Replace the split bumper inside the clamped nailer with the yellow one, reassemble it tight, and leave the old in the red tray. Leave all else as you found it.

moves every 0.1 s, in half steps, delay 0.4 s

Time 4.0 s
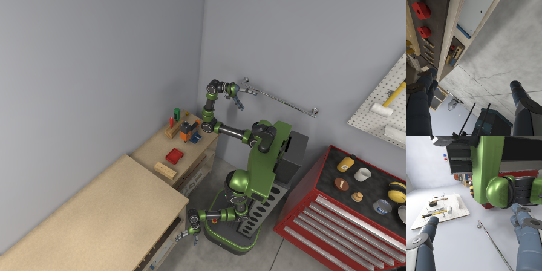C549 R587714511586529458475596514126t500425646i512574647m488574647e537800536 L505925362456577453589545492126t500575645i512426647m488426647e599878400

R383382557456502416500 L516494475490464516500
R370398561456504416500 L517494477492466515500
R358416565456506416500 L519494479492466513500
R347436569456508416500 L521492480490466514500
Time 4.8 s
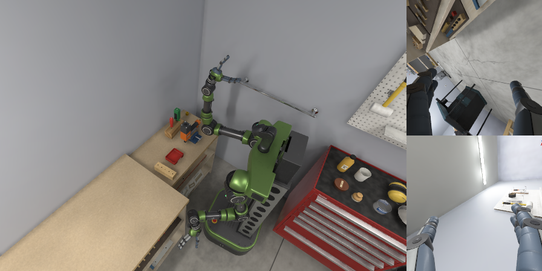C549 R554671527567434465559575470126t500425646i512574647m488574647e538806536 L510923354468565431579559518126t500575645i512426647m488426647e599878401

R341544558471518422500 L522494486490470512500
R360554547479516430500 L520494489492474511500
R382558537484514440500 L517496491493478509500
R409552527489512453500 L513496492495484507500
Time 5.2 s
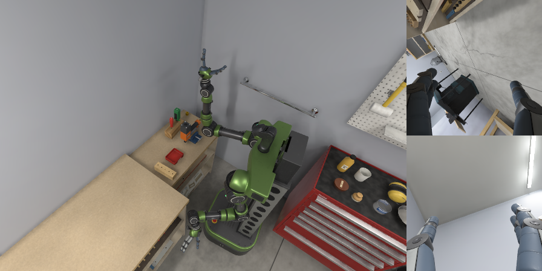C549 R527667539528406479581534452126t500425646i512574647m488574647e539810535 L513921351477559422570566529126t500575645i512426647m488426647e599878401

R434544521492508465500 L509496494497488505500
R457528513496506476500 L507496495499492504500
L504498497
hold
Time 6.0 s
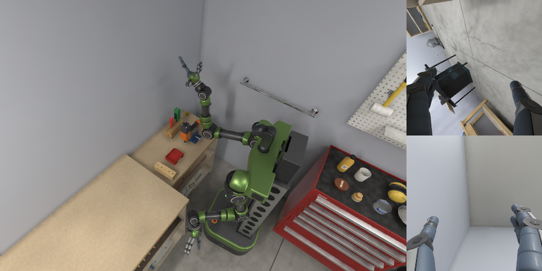C549 R496680549477403493579486440126t500425646i512574647m488574647e540816534 L517920348488553416558572537126t500575645i512426647m488426647e599878401

hold
hold
R506496497
R506496497
R506496497
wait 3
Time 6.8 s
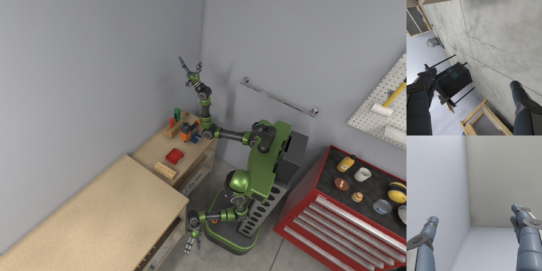C549 R496680549477403493579485440126t500425646i512574647m488574647e540816534 L517920348488553416558572537126t500575645i512426647m488426647e599878401

R504498499 L502498500
R504494499 L502494500
R504486499e500490500 L502488500e498488498
R502478500e500480498 L502480500e498480498
R502470500e500472498 L502470500e498468498
R504462497e500464498 L502462500e498462498
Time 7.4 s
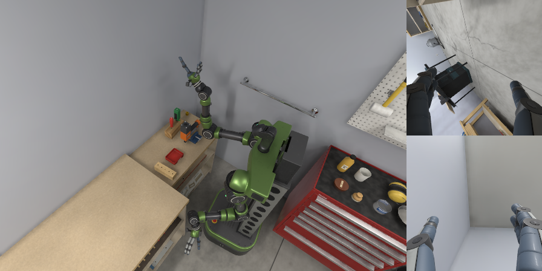C549 R496680548477403493579485440126t500425646i512574647m488574647e540815534 L517920348488553416558572537126t500575645i512426647m488426647e599878401

R504452497e500456498 L500454500e498454498
R504444497e500446500 L500446500e498448498
R504436499e498438500 L500436500e498444498
R502432500e498434500 L502432500e498444498
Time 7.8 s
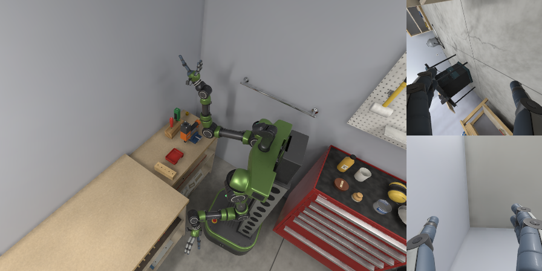C549 R496676549477403493579485440126t500425646i512574647m488574647e540813534 L518917348488553416558572537126t500575645i512426647m488426647e599875401

R502432500e498436500 L502432500e498444498
R502438500e498440500 L502438500e498444498
R502442500e500444500 L502442500e498444498
R504444499e500446500 L502444500e498444498
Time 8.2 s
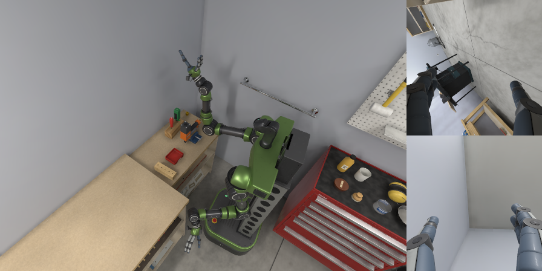C549 R496668548477403493579485440126t500425646i512574647m488574647e540805534 L517908349488553416558572537126t500575645i512426647m488426647e599868401

R504444499e500446500 L502444500e498444498
R504442499e500444500 L502442498e498444498
R504444499e500446498 L500444498e498444498
R502442500e500444498 L500442498e496444499
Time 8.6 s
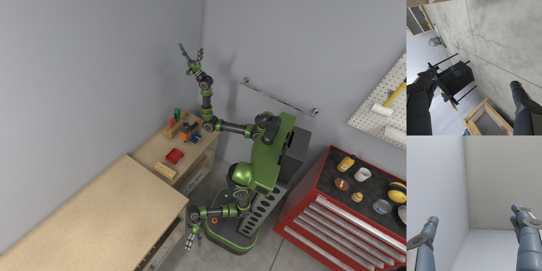C549 R496658548477403493579485440126t500425646i512574647m488574647e539795534 L518898349488553416558572537126t500575645i512426647m488426647e599859401

R502442498e500444498 L500444500e498444498
R502442498e500444498 L502444500e498444498
R504444497e500446498 L502446500e498444498
R504442499e500444500 L502442500e498444498
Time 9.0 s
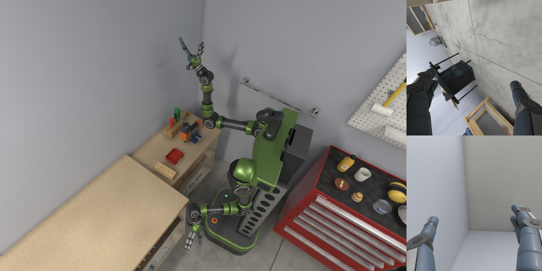C549 R496650549477403493579485440126t500425646i512574647m488574647e539786534 L518891348488553416558572537126t500575645i512426647m488426647e600850401

R504442499e500444500 L502442500e498444498
R504442499e500444500 L502442500e498444498
R504442499e500444500 L502444500e498444498
R504444499e500446500 L502444500e498444498
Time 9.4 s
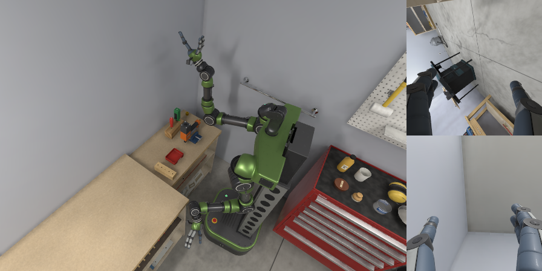C549 R496641548477403493579485440126t500425646i512574647m488574647e539777534 L517882348488553416558572537126t500575645i512426647m488426647e599841401

R504444499e500446498 L502444500e498444498
R504444499e500446498 L502444500e498444498
R502444500e500446498 L502444500e498444498
R502440498e500442498 L502442500e498444498
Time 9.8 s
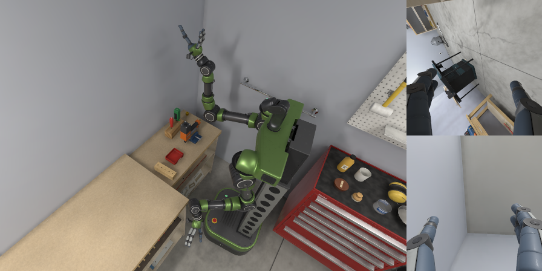C549 R496631548477403493579485440126t500425646i512574647m488574647e539768534 L517872349488553416558572537126t500575645i512426647m488426647e599832401

R502440498e500442498 L502442500e496444499
R504442497e500444498 L502442500e496444499
R504442499e500444500 L502442498e496444499
R504444499e500446500 L500444498e496444499
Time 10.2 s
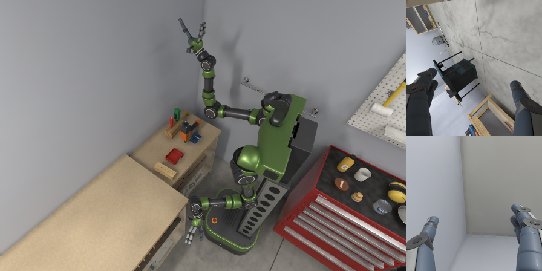C549 R496623549477403493579485440126t500425646i512574647m488574647e539760534 L518863349488553416558572537126t500575645i512426647m488426647e600823401

R504442499e500444500 L500442500e496444499
R504440499e500442500 L502442500e498444498
R504444499e500446498 L502444500e498444498
R504444499e500446498 L502444500e498444498
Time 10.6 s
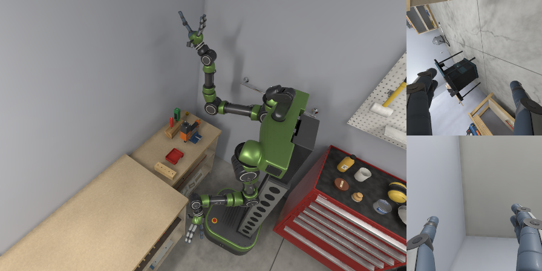C549 R496614548477403493579485440126t500425646i512574647m488574647e539751534 L518854349488553416558572537126t500575645i512426647m488426647e600815401

R504442499e500444498 L502444500e498444498
R504442497e500444498 L502444500e498444498
R504442497e500444498 L502444500e498444498
R504442497e500444498 L502442500e498444498
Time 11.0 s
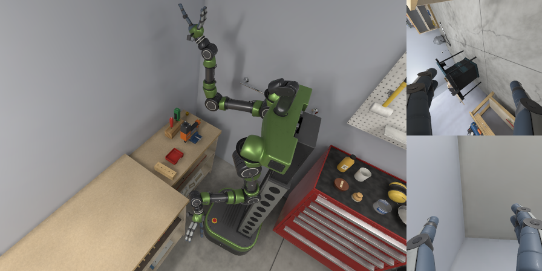C549 R496605549477403493579485440126t500425646i512574647m488574647e539742534 L517845349488553416558572537126t500575645i512426647m488426647e600806401

R504442499e500444500 L502442498e498444498
R504442499e500444500 L502442498e498444498
R504442499e500444500 L502444498e498444498
R502446500e500446498 L502446500e498444498
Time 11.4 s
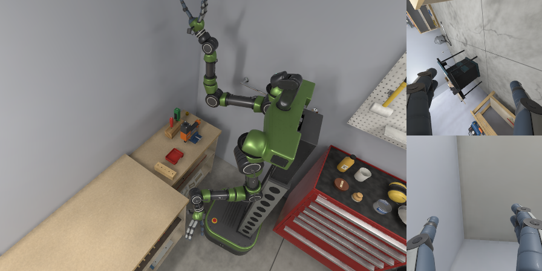C549 R496596548477403493579485440126t500425646i512574647m488574647e539733534 L517837349488553416558572537126t500575645i512426647m488426647e600797401

R502450500e502452498 L502450500e498444498
R504458499e504458497 L502458500e498448498
R504466497e502468498 L502466500e498458498
R504474497 L502476500e498472498
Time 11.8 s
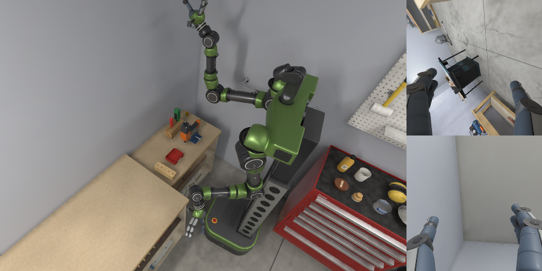C549 R496587548477403493579485440126t500425646i512574647m488574647e539724534 L517828348488553416558572537126t500575645i512426647m488426647e600788401

Le498484498
hold
hold
R504496499
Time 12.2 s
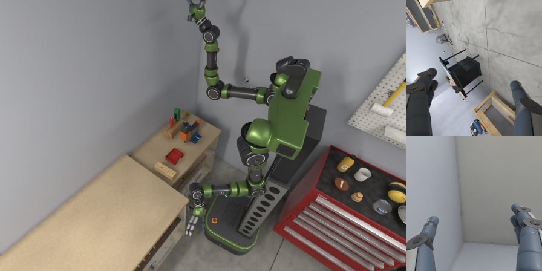C549 R496581548477403493579485440126t500425646i512574647m488574647e540717534 L517821348488553416558572537126t500575645i512426647m488426647e600780401

hold
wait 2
R504496499 L502494500
R504484499e500486500 L502484500e498488498
R504470499e500472498 L502470500e496472499
